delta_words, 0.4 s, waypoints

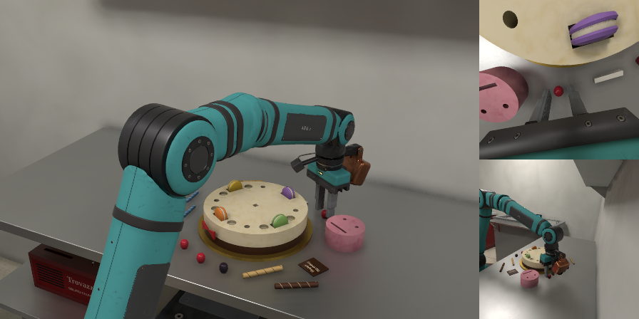R 222 662 1122, 0 100 0, -50 0 87, 32. Camera 1489, 0 43 91, 100 -1 0

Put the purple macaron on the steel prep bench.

R left 44 up 69 away 2 ccw 2 close 1
